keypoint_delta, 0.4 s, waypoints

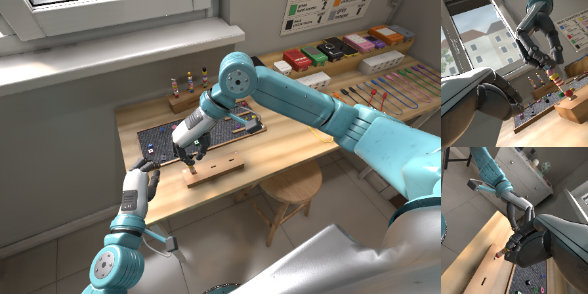R -63 424 287, 0 100 1, -94 0 -33, 4, tips 15 37 124, 24 56 125, 6 55 124. L -164 464 273, 11 59 80, 17 78 -60, 2, tips 15 -38 124, 21 -55 125, 4 -56 125. Base. Camera 523, 0 80 60, 100 0 0

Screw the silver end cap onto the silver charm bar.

R505496502505500502497500499t500500500i500503501m501506503 L500500500500504497499497503t500500500i500500500m500500500 B500500500
